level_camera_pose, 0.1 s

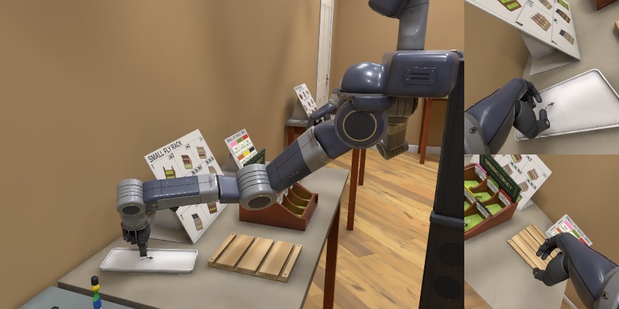R 355 360 1604, 0 100 0, -99 0 11, 24, tips 15 27 124, 24 66 125, 7 66 125, -10 40 66, -21 39 59. L -243 546 983, 0 100 0, 18 0 -98, 7, tips 18 -31 106, 18 -63 108, 6 -43 74, -10 -41 66, -21 -39 60. Base. Camera 576, 0 26 96, 100 0 0
R589590651500600500401500511024t500500500i500500500m500500500r500500500l500500500 L439636496500600500518500402007t500500500i500500500m500500500r500500500l500500500 B500500500

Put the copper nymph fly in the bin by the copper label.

L440638497500600502515502401007t500499501m500500499
